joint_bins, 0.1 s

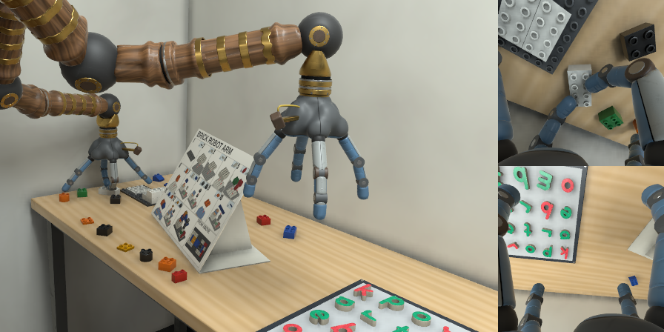R joints -73 50 77 95 -50 -103 -103, 631 27 268, 0 0 -100, 0 100 0, 195, tips 0 -110 179, 109 0 179, 0 109 179, -109 0 179. L joints -41 -34 93 80 34 -83 57, 120 794 22, 0 0 -100, 42 -91 0, 25, tips 0 21 163, 140 0 163, 0 -24 163, -142 0 161. Torso joints 584. Base. Camera 429 -851 540, 10 96 -25, 99 -9 5

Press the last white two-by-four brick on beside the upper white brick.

128 128 128 128 128 128 128 255 128 128 128 128 128 128 128 128 128 128 128 128 128 128 128 128 128 128 128 28 128 128 128 127 128 129 128 128 128 131 128 130 128 128 128 128
